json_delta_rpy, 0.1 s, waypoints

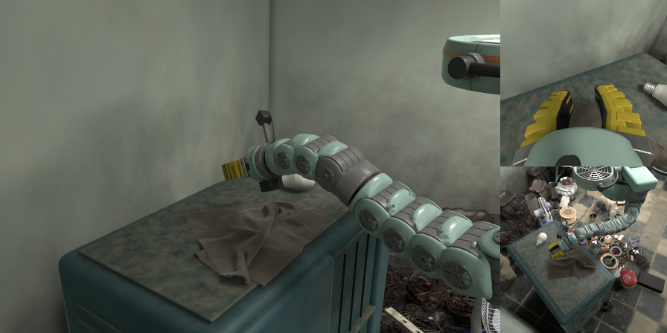R 473 -605 105, 16 -90 -41, -98 -17 1, 34. Camera 867 180 427, -44 -83 -34, -88 47 0

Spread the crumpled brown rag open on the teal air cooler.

{"arm": {"position": {"x": 8.6, "y": -8.1, "z": -25.5}, "rotation": {"roll": 0.2, "pitch": 0.1, "yaw": -0.1}, "grip": 0.36}}
